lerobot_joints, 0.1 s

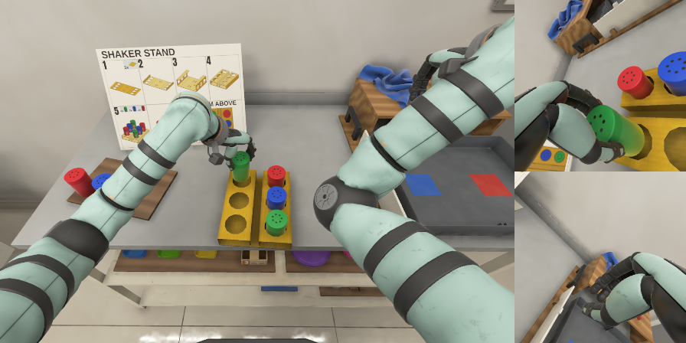R joints 78 -10 48 119 40 -165 34, 513 -291 1133, 14 -1 -99, 99 -5 14, 12, tips 13 27 104, 17 52 106, 3 52 105. L joints 54 23 -27 93 77 -98 28, 550 42 933, 0 0 -100, -65 76 0, 39, tips 13 -12 104, 19 -64 105, 3 -64 105. Torso joints 246. Base. Head 0 42. Camera 141 0 1368, 65 0 -76, 0 -100 0
{"right_j1.pos": 77.9, "right_j2.pos": -10.3, "right_j3.pos": 48.0, "right_j4.pos": 118.7, "right_j5.pos": 39.9, "right_j6.pos": -164.8, "right_j7.pos": 33.6, "right_grip.pos": 15, "right_thumb_x.pos": 13.0, "right_thumb_y.pos": 26.8, "right_thumb_z.pos": 104.2, "right_index_x.pos": 17.4, "right_index_y.pos": 52.1, "right_index_z.pos": 105.6, "right_middle_x.pos": 3.2, "right_middle_y.pos": 51.6, "right_middle_z.pos": 105.2, "left_j1.pos": 53.8, "left_j2.pos": 23.2, "left_j3.pos": -27.0, "left_j4.pos": 92.6, "left_j5.pos": 77.3, "left_j6.pos": -97.9, "left_j7.pos": 28.5, "left_grip.pos": 49, "left_thumb_x.pos": 13.0, "left_thumb_y.pos": -12.0, "left_thumb_z.pos": 104.4, "left_index_x.pos": 18.5, "left_index_y.pos": -64.0, "left_index_z.pos": 105.4, "left_middle_x.pos": 2.9, "left_middle_y.pos": -63.7, "left_middle_z.pos": 105.1, "t1.pos": 245.6, "forward.pos": 0.0, "left.pos": 0.0, "turn_left.pos": 0.0, "pan.pos": -0.1, "tilt.pos": 42.0}

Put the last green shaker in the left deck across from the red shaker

{"right_j1.pos": 78.1, "right_j2.pos": -10.3, "right_j3.pos": 48.1, "right_j4.pos": 118.7, "right_j5.pos": 39.9, "right_j6.pos": -165.0, "right_j7.pos": 33.6, "right_grip.pos": 16, "right_thumb_x.pos": 13.0, "right_thumb_y.pos": 26.2, "right_thumb_z.pos": 104.0, "right_index_x.pos": 17.4, "right_index_y.pos": 52.1, "right_index_z.pos": 104.8, "right_middle_x.pos": 3.1, "right_middle_y.pos": 52.1, "right_middle_z.pos": 105.1, "left_j1.pos": 51.3, "left_j2.pos": 21.5, "left_j3.pos": -27.0, "left_j4.pos": 91.0, "left_j5.pos": 73.7, "left_j6.pos": -94.9, "left_j7.pos": 25.0, "left_grip.pos": 30, "left_thumb_x.pos": 15.8, "left_thumb_y.pos": -42.1, "left_thumb_z.pos": 95.9, "left_index_x.pos": 17.2, "left_index_y.pos": -44.7, "left_index_z.pos": 100.5, "left_middle_x.pos": 4.2, "left_middle_y.pos": -52.3, "left_middle_z.pos": 102.4, "t1.pos": 245.1, "forward.pos": -0.1, "left.pos": 0.0, "turn_left.pos": 0.0, "pan.pos": -0.1, "tilt.pos": 42.0}
